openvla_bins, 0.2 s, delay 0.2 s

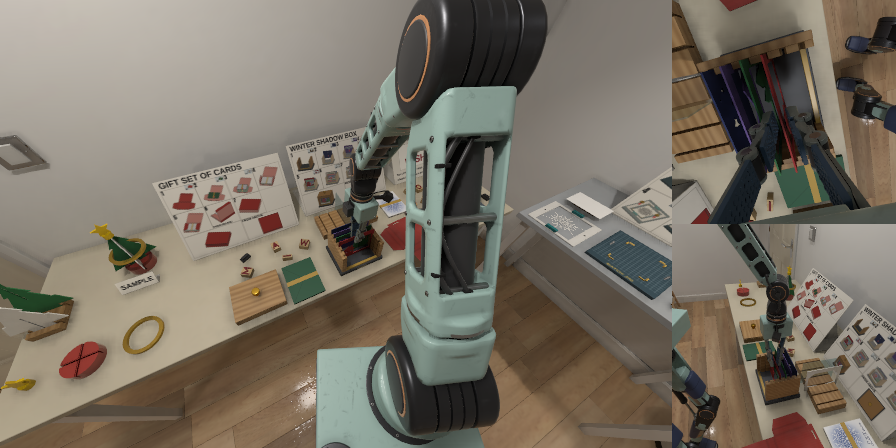R 71 39 765, 0 65 76, 43 69 -59, 19. Base. Camera 737, 0 -65 -76

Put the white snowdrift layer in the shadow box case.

128 108 126 129 110 107 16 128 128 128
